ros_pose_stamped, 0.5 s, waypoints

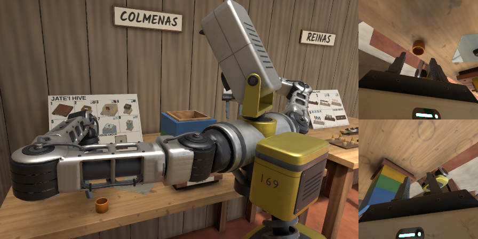R 324 -267 1057, -27 26 -93, -71 -70 1, 43. L 313 348 909, -36 -10 -93, 26 -96 0, 62. Base. Camera -301 548 1292, 75 -61 -25, -62 -79 4
right_pose: {position: {x: 0.3235, y: -0.2669, z: 1.0571}, orientation: {x: -0.906, y: 0.378, z: 0.177, w: 0.070}}
right_gripper: {position: 0.0433}
left_pose: {position: {x: 0.3132, y: 0.3475, z: 0.9093}, orientation: {x: 0.973, y: 0.131, z: -0.187, w: 0.026}}
left_gripper: {position: 0.0618}
base: {forward: 0.0000, left: 0.0000, turn_left: 0.000}

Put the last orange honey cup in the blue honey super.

right_pose: {position: {x: 0.3237, y: -0.2667, z: 1.0571}, orientation: {x: -0.906, y: 0.378, z: 0.177, w: 0.070}}
left_pose: {position: {x: 0.3117, y: 0.3502, z: 0.8683}, orientation: {x: 0.973, y: 0.129, z: -0.189, w: 0.023}}
base: {forward: 0.0001, left: 0.0000, turn_left: 0.000}
